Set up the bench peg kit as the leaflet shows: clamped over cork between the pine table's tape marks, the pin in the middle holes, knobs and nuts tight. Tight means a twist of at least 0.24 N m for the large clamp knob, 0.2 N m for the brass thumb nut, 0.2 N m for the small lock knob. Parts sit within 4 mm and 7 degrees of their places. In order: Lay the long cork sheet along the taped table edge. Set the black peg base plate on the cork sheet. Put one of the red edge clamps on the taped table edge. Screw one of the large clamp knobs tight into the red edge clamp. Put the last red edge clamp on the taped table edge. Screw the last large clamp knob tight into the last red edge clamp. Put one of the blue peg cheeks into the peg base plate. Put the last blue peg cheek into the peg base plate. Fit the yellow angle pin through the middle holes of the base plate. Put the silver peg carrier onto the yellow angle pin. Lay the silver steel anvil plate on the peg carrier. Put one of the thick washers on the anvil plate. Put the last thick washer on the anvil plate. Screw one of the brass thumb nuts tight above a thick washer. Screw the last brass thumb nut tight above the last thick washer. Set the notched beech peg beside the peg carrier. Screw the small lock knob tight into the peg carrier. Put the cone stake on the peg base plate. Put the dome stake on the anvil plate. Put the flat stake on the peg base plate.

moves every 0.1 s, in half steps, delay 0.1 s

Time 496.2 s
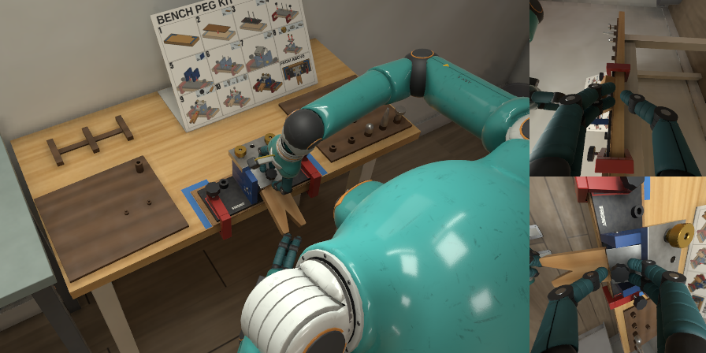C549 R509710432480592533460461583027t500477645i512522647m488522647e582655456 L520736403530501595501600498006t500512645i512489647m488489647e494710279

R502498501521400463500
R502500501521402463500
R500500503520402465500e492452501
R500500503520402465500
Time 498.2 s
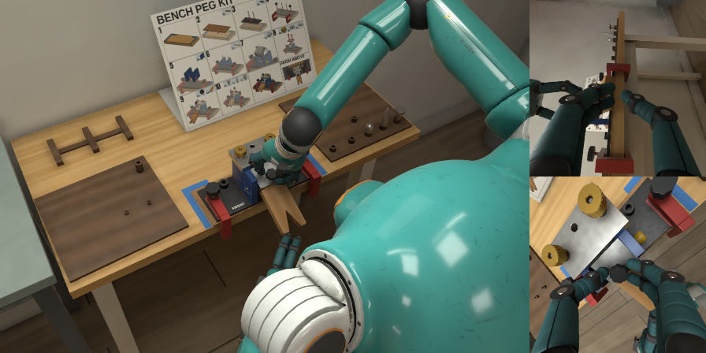C549 R508709433480592533597523495022t500480646i512519647m488519647e570613449 L520736403530501595501600498006t500512645i512489647m488489646e494710279

Rt500501500i500500499m500495500
Rt500511496i500491497m500492497
Rt500523489i500483493m500484493
R499500502t500525487i500481492m500482492
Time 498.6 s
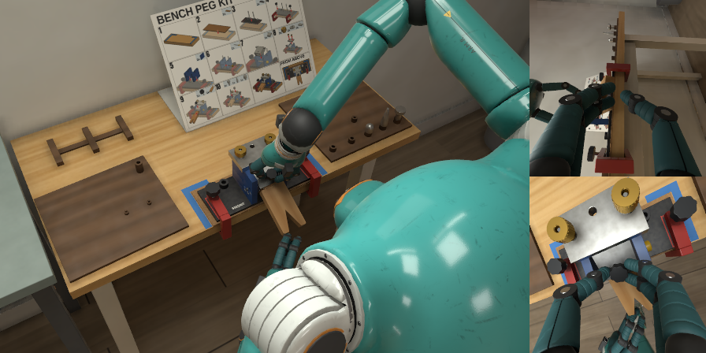C549 R508709433480592533597513521017t500482646i512517646m488516647e569610448 L520736403530501595501600498006t500512645i512489647m488489647e494710279

Rt500522489i500484493m500484493
Rt500523489i500483493m500483493
Ri500482493m500482493
hold
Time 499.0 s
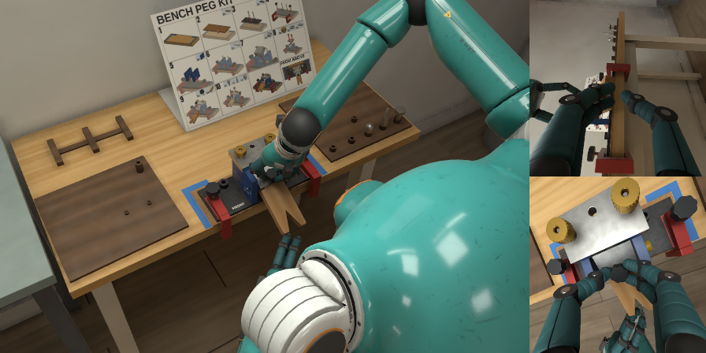C549 R508710433480592533597514521014t500484645i512515646m488516646e569611448 L520736403530501595501600498006t500512645i512489647m488489647e494710279

Rt500524488m500481492 L499500502
Rt500525488i500481493
Rt500525487i500481492
Rt500526487i500480492m500480492 L500500500
Rt500526486i500480491m500479491
Rt500527486i500479491
Rm500479490
R500500500494520508500t500526487i500480491m500480491
R500500500487560522500t500524488i500481492m500481492
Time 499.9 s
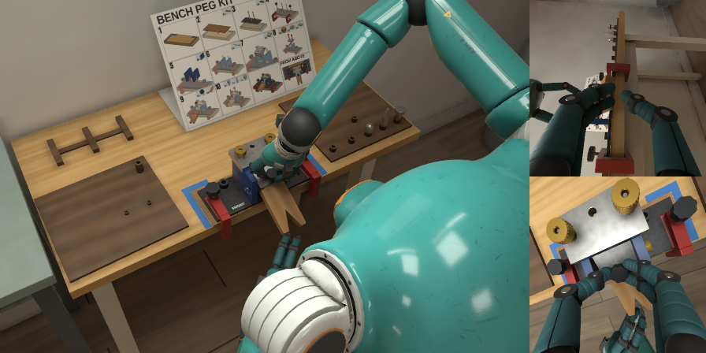C549 R508709433480592533597514521014t500484645i512515646m488515646e569611448 L520736403530501595501600498006t500512645i512489647m488489646e494710279

R502498501482588532500
R502498501480596535500t500523489i500482493m500482492
R502500501480596535500t500522489i500483493e512524514
R502500501480596535500t500522490m500483493
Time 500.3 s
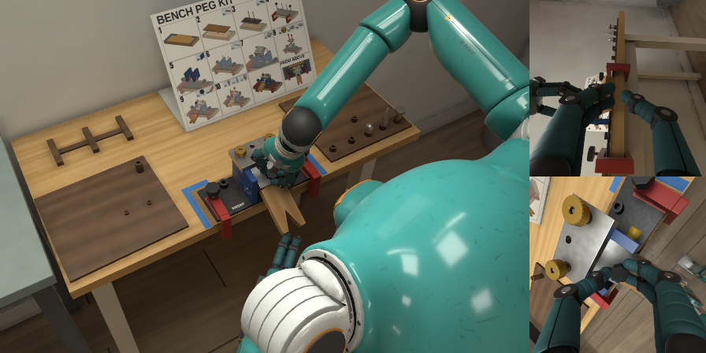C549 R508709433480592533588532464014t500484645i512515646m488516646e571616451 L520736403530501595501600498006t500512645i512489647m488489646e494710279

R502500501477598535500t500521490
R503500500477596535500
R503500500480596535500i500484494
R503500500480596535500m500484493e509528509
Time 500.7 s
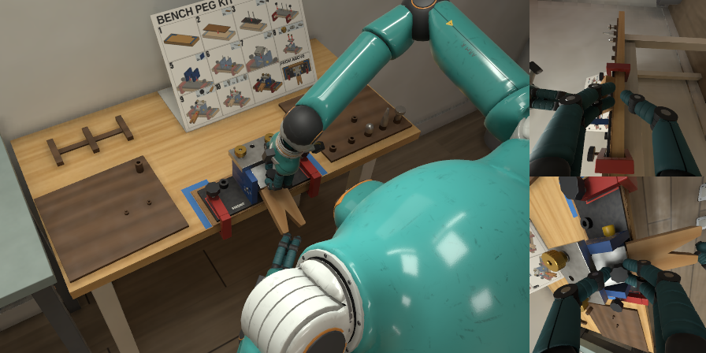C549 R508709433480593532530537412014t500484645i512515646m488515646e575622454 L520736403530501595501600498006t500512645i512489647m488489646e494710279

R503500500480596535500
R503500500480598535500
R502500497478598534500 L499498502
R502500497478596534500
